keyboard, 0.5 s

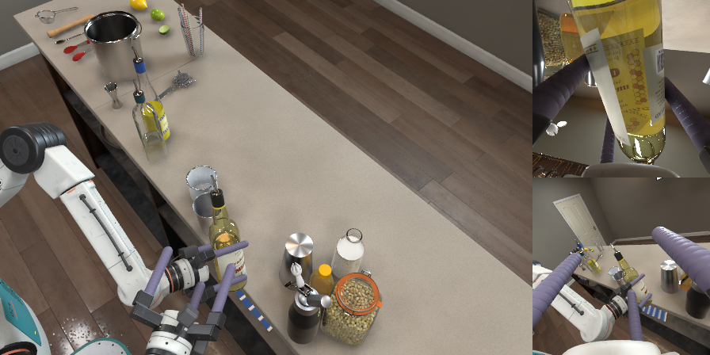R -121 752 356, 24 7 97, 88 -44 -19, 116. L -74 1021 527, 83 27 48, -55 31 78, 103. Camera 1159, 0 80 60, 100 0 0

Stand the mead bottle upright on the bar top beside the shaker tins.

L> d26 f9 w50 i17 j5 x10
